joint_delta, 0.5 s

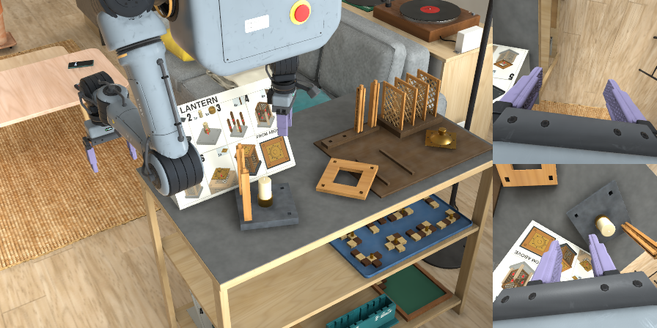R joints 59 48 -114 124 -58 -42 113, 218 -205 1069, 0 0 -100, -71 71 0, 42. L joints -27 -2 6 126 4 -100 -10, 275 280 1109, 0 0 -100, 0 100 0, 94. Torso joints 763. Base. Camera -991 533 1966, 72 -36 -59, -48 -87 -5

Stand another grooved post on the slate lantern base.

R521668512463584591407495 L500501499498500502501500 T501 B500500500
